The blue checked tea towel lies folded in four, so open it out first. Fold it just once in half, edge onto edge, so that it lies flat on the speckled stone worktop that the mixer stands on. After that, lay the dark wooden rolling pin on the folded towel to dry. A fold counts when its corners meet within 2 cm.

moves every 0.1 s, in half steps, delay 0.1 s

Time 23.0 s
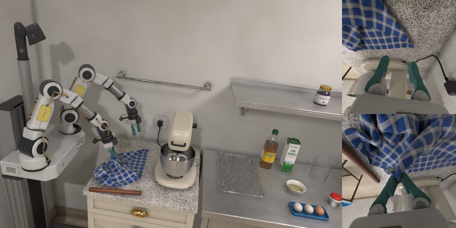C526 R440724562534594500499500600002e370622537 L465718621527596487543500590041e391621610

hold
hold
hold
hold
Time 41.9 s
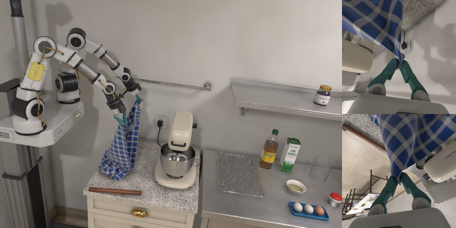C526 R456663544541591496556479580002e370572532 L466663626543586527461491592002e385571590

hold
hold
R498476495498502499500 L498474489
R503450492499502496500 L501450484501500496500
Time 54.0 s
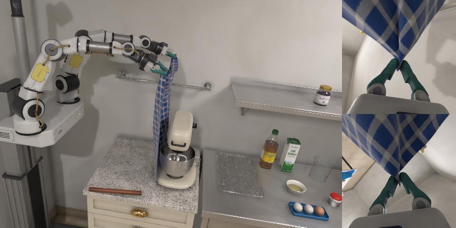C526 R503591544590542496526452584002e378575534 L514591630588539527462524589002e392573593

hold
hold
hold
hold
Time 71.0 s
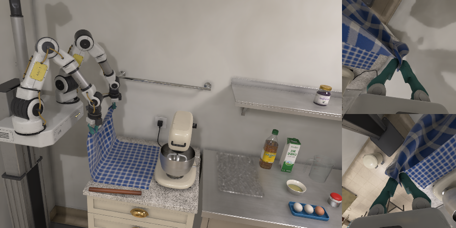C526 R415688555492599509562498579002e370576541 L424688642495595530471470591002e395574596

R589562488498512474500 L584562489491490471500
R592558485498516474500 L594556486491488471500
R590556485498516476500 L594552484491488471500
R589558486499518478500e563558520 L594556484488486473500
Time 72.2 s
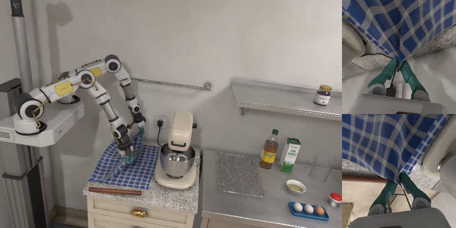C526 R465727549528596502580475555002e405614552 L474727637529595513442507581002e426608616

R563572490503516497500 L563570490489490494500
R558566492503512497500 L559564489491492497500
R551558492503508497500 L553558489491496497500
R547550493 L548550489492500497500
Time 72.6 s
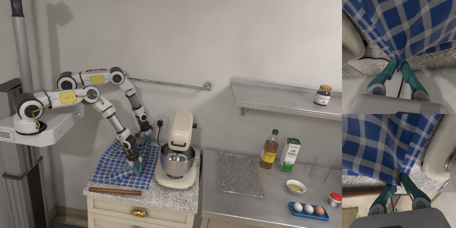C526 R478742548530595501584473547002e410634551 L487742635530595508437514576002e431626617

R544544494 L544542490492502497500
R539536497 L540534488
R534526499 L534524488
R528516499 L527514490
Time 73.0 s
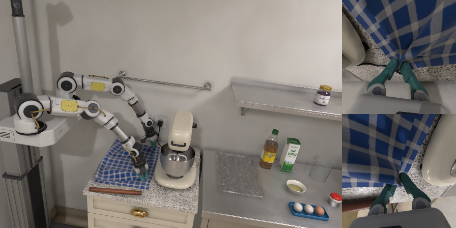C526 R487751547530595501585473545002e411650546 L496751633531595503437518575002e431641616

R519510500 L520508492
R508506501
L501500496
hold
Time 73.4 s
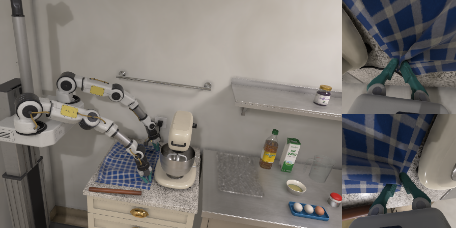C526 R492754547531595501585472545002e412659539 L501754632531595503437519575002e431649614

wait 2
R497496497
hold
L497496497
hold
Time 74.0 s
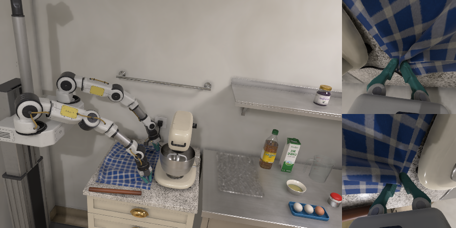C526 R492754547531595501585472545002e412659539 L501754632531595503437519575002e431649614

hold
L496496499
hold
hold
R496498499500500500516 L496496499500500500516
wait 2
R495496496
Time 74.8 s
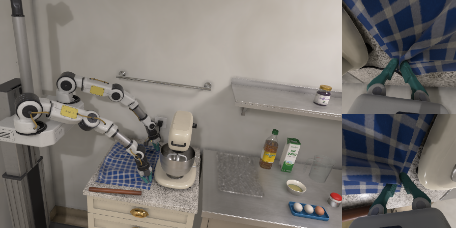C526 R492754547531595501585472545006e412659539 L500754632531595503437519575002e431649614

hold
hold
R497498497500500500515 L496498499500500500514
R496498494 L498498499
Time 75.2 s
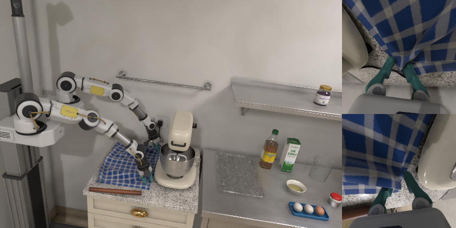C526 R492754547531595501585472545018e412659539 L500754632531595503437519575018e431649614

R493502491 L499498502
R493504489 L499496504
R495502490 L498494506
R495500490 L499492504
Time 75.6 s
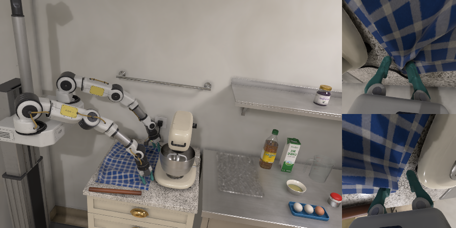C526 R492753547531595501585472545032e412658540 L501754633531595502437519575032e430649615

R496486492 L497480501
R498464495501498498500 L498462499
R496454499496490499500 L496452499503510499500
R494460500490478499500 L494456498507524498500
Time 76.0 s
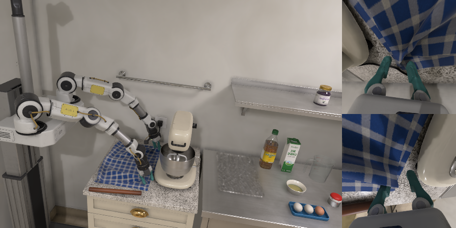C526 R492751546531595501585472545033e412654541 L501751633531595502437519575032e431645615

R492470499485468501500 L492466497511534499500
R492474499483464500500 L491472497511536499500
R490478499485464501497e494486517 L489474496511538499497
R487478500485464501497e494482517 L486474497511538499497
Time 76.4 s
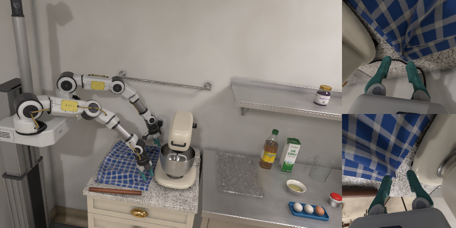C526 R491745546531595499574476562033e412647545 L500744633533595502453515587032e431637617

R487478500483464500500 L484474499511538499500
R487476502484464499500 L482474498511538499500
R485478501484464499500 L478476497511538499500
R482478502485464501500 L479476495511538498500
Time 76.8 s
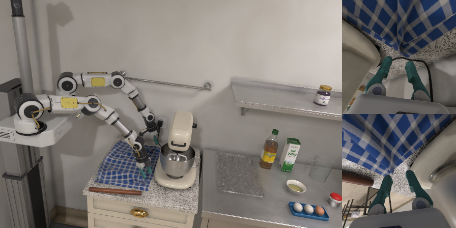C526 R489741546532595496557484581030e411642549 L497739633533594500477508597029e430630621

R480480502483464500500 L478478497511534499500
R480480502483464500500 L482482498509528499500
R482482502485466501500 L486488497504518499500
R485486501487472500500
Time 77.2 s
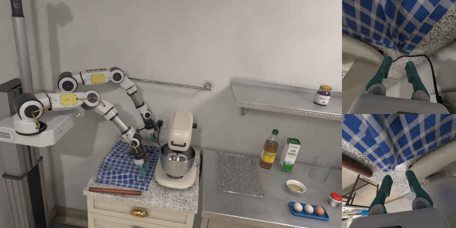C526 R486737547533594494535494593030e410636552 L494736633534594499500501600029e429624624

R489490501492482499500 L496496499502502501500
hold
R496496499 L497498497500500500500
hold
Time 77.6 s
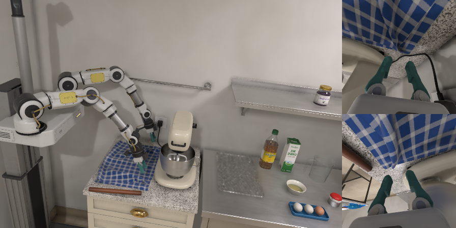C526 R484735548534594492522500598030e409633553 L493735633534594499504499600029e428623624

hold
R493508483500498500492 L498508506501502498492
R491522470501494498478 L497520509500506494478
R490538461501492496500 L496536511499510489500
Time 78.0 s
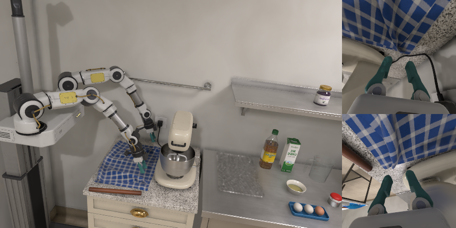C526 R484736547534594492521500598030e409633552 L493736633535594499504500600029e428624625

R490546467499488496478 L496544511499512485471
R493548485499490496500 L498546506498510487500
R496542505499492496500 L496542499499506489500
R498534523 L496534492
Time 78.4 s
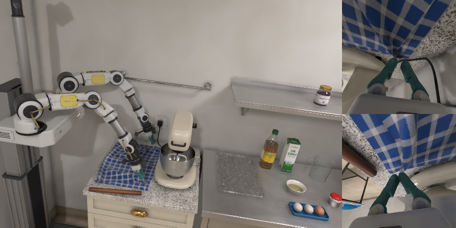C526 R483744541536593494515500599000e413636547 L493744635541591495511500599000e426633632

R502524532 L496524488
R501518534 L496518488
R500518530 L495516490
R499518521 L496518492
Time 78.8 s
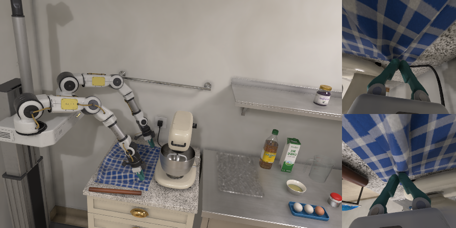C526 R484750547537593495513500599000e411644549 L493750634543590495512500599000e426638632

R499518515500500500500 L498518493
R499518510 L498518493
R499514504 L497514497
R499508496 L496506501
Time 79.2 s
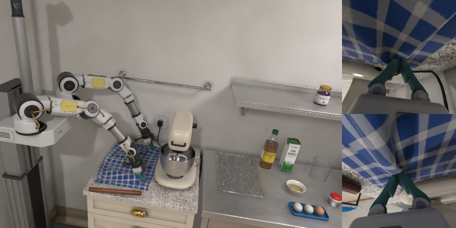C526 R484754551537593495513501599000e409651550 L493754633543590495512500599000e426642631

R499504485 L495500507
R502504477 L495498513
R502504469 L494498517
R504504465 L494498517
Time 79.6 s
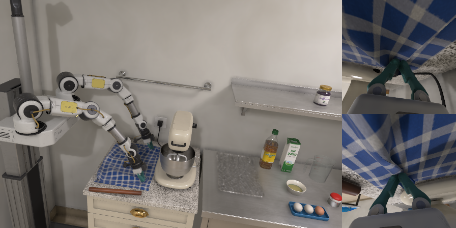C526 R484755550537593495513500599000e409651548 L492755634544590495512500599000e425644632

R504504463 L492498516
R502504463 L494498517
R502504463 L493498519
R502504463 L493498519
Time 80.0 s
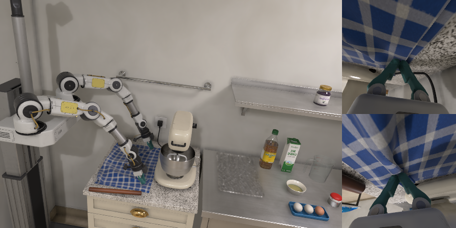C526 R486755544537593495513500599000e412650545 L491755638544590495512500599000e424644635

R502504465 L492498516
R502504469 L493498514
R501504473e503508491 L497498509
Re499508496 L498498506
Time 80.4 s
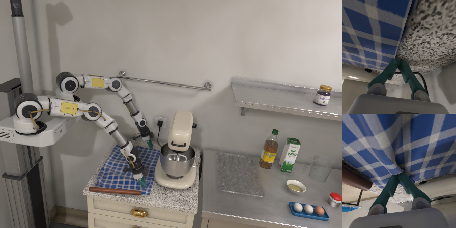C526 R487755539537593495513500599000e414649542 L490755641544590495512500599000e422644637

R498500489 L497494501
R496482492 L496476499
R496460494500500500514 L497454497500502500514
R492442499 L492440497501502504500
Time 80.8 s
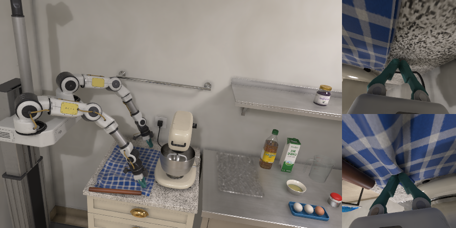C526 R487754537537593495513500599000e414648541 L490754642544590495512500599000e422643638

R486436504501500503528 L485436495501500509528
R476438509501500504500 L473440493501500511500
R468444514500500506533 L465444490500500513512
R465454515 L463456489501500511500
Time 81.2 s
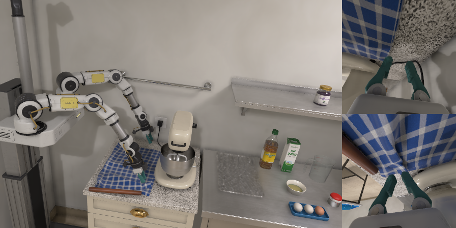C526 R485743538536593495513500599023e415635543 L488743642540592495513500599028e422630638

R470466513 L468466489501500509500
R481480506 L479480493
hold
R496498499
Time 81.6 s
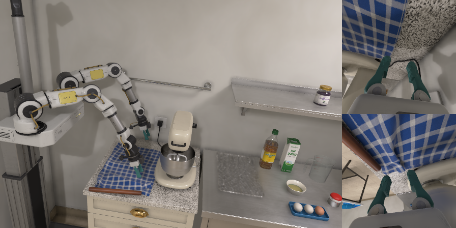C526 R480736540535594495513500599035e412626546 L482736640535594496513500599036e422621636

hold
hold
R498500499506500500494 L510504484501500498494
R504504499513500500479 L524514468499500496479
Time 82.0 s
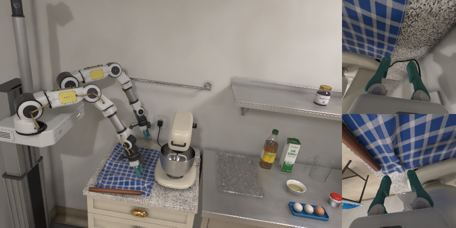C526 R480736541534594495513500599035e412626546 L482736640534594496513500599036e422621636

R513512500522500499500 L538530450498500493500
R521520501527500496464 L544544445499500489464
R528526503531500496500 L538560450500500487500
R532528505531500496500 L527564465498500487500
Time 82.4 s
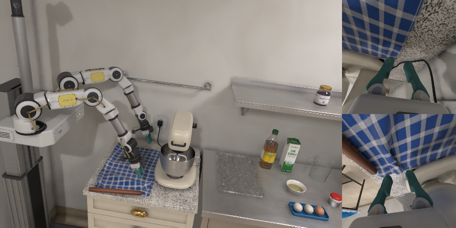C526 R482739541535594506513489598019e417627536 L489741633538592495513500599009e426627631

R529524502522500497500 L512556483
R521516501e506538483 L501540496
R512512502 L496526499
R506508500 L496518501
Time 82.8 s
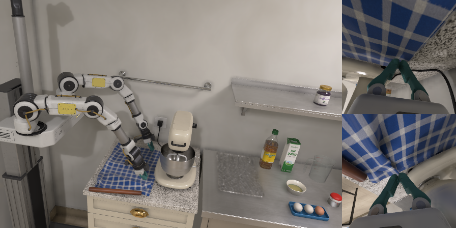C526 R488744542536591519513475596000e421634525 L493753628542590494513500599000e427640629

R503504499 L495510502501500498500
L495502509
L490502516
R498498499 L490500522
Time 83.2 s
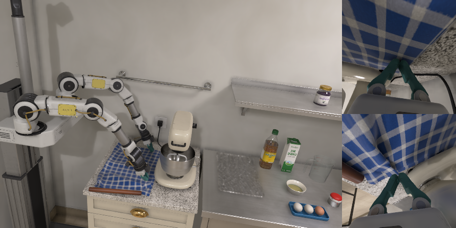C526 R489745542537591519513474596000e421637526 L492755629544590494513500599000e426643630

L489500526
L489500526
L488500521
L490500516
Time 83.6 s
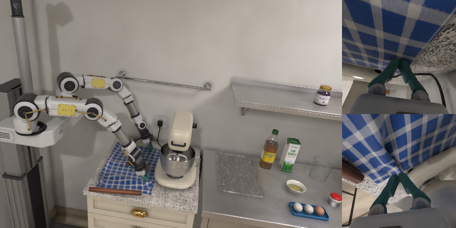C526 R489745542537591519513474596000e421637526 L491755634544590494513500599000e425643634

hold
hold
hold
hold
R508506501 L496502501
